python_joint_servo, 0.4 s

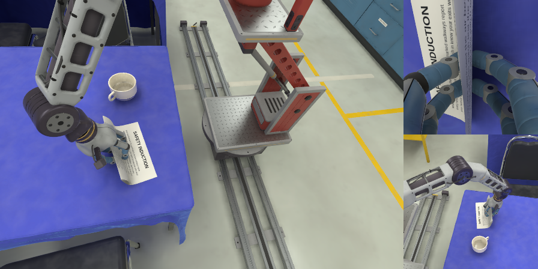R joints -38 79 61 9 58 17, 658 406 771, -33 -8 -94, 91 23 -34, 0, tips 18 -9 147, 18 6 147, -18 5 148, -18 -10 147. Torso joints 551. Base. Camera 556 731 1377, -22 -49 -84, -97 20 14
arm.servo_j([-0.661, 1.382, 1.068, 0.164, 1.013, 0.305])
arm.gripper.move(0.000)
arm.move_thumb(0.018, -0.009, 0.147)
arm.move_index(0.018, 0.006, 0.147)
arm.move_middle(-0.018, 0.005, 0.148)
arm.move_ring(-0.018, -0.010, 0.147)
torso.move(0.551)
base.move(0.000, 0.000, 0.000)

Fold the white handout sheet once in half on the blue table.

arm.servo_j([-0.659, 1.387, 1.045, 0.161, 1.032, 0.307])
arm.gripper.move(0.034)
arm.move_thumb(0.018, -0.024, 0.146)
arm.move_index(0.018, 0.026, 0.146)
arm.move_middle(-0.018, 0.026, 0.146)
arm.move_ring(-0.018, -0.025, 0.147)
